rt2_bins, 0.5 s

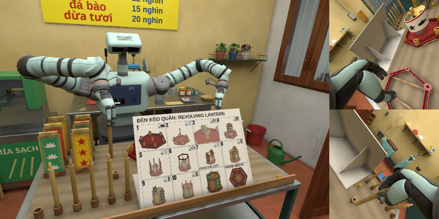R 534 -146 232, 0 -1 -100, 99 10 0, 5, tips 13 32 103, 18 48 105, 3 51 104. L 420 411 186, 0 0 -100, -82 57 0, 40, tips 13 -13 104, 18 -66 105, 4 -66 105. Base. Camera 1193 -221 510, -87 37 -33, 39 92 3

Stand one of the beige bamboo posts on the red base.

0 116 203 129 129 128 153 255 128 128 128 128 128 128 128 127 127 128 128 128 128 128 128 127 128 128 128 128 128 128 128 128 128 128 128 128
